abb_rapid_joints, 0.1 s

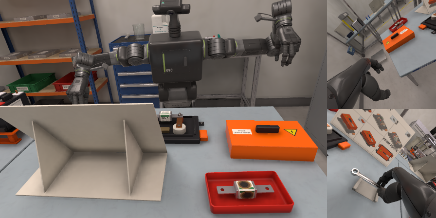R joints 145 99 -121 127 -114 68 -143, 432 -417 66, 13 -2 -99, 99 -9 13, 8, tips 14 40 122, 24 63 126, 6 64 127, -10 43 56, -22 42 50. L joints 129 100 -74 121 95 -96 22, 334 442 193, 0 0 -100, -100 0 0, 58, tips 15 -10 124, 24 -83 125, 7 -83 125, -10 -41 66, -21 -39 59. Torso joints 180. Base. Camera 1242 -25 467, -89 -5 -46, -2 100 -8
T_ROB_R: MoveAbsJ [144.6,99.0,-121.3,127.2,-113.5,68.3,-142.8], vmax, fine, tool0;
T_ROB_R: g_MoveTo 8.2;
T_ROB_R: Set_thumb [14.1,40.3,122.0];
T_ROB_R: Set_index [23.9,63.1,126.2];
T_ROB_R: Set_middle [6.5,63.8,126.6];
T_ROB_R: Set_ring [-9.9,43.1,55.9];
T_ROB_R: Set_little [-21.9,41.8,50.4];
T_ROB_L: MoveAbsJ [128.5,100.0,-73.9,121.1,95.5,-96.3,21.8], vmax, fine, tool0;
T_ROB_L: g_MoveTo 58.5;
T_ROB_L: Set_thumb [15.4,-9.7,124.3];
T_ROB_L: Set_index [24.2,-83.4,125.4];
T_ROB_L: Set_middle [6.8,-82.9,125.0];
T_ROB_L: Set_ring [-10.2,-40.6,66.3];
T_ROB_L: Set_little [-21.2,-39.5,59.1];
Set_torso [180.2];
Set_base [0.0,0.0,0.0];

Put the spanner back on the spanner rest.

T_ROB_R: MoveAbsJ [141.0,100.3,-123.8,128.0,-118.1,63.8,-141.1], vmax, fine, tool0;
T_ROB_R: g_MoveTo 0.0;
T_ROB_R: Set_thumb [16.4,58.3,113.9];
T_ROB_R: Set_index [22.9,53.5,123.3];
T_ROB_R: Set_middle [5.8,52.0,121.7];
T_ROB_R: Set_ring [-10.1,42.9,55.8];
T_ROB_R: Set_little [-21.2,41.0,51.1];
T_ROB_L: g_MoveTo 58.9;
T_ROB_L: Set_thumb [15.5,-9.5,124.3];
T_ROB_L: Set_index [24.3,-83.9,125.4];
T_ROB_L: Set_ring [-10.3,-40.6,66.4];
T_ROB_L: Set_little [-20.9,-39.5,59.1];
Set_base [-0.1,0.0,0.0];
